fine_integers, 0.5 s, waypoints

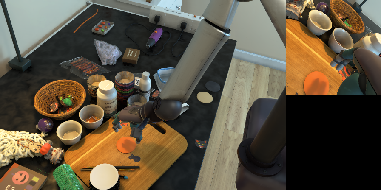R 56 502 74, 0 2 -100, 23 97 2, 69, tips 15 5 124, 24 89 126, 6 89 125, -10 40 66, -21 39 60. Camera -440 291 793, 67 23 -70, 38 -92 6
5552,50168,7429,3682,31187,314,6888,1507,472,12432,2358,8852,12555,591,8869,12528,-984,4042,6608,-2096,3887,5987

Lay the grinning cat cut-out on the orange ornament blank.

7254,46510,11205,-370,31046,5058,6886,1463,516,12461,2365,8838,12559,586,8888,12530,-986,4048,6531,-2113,3924,5949
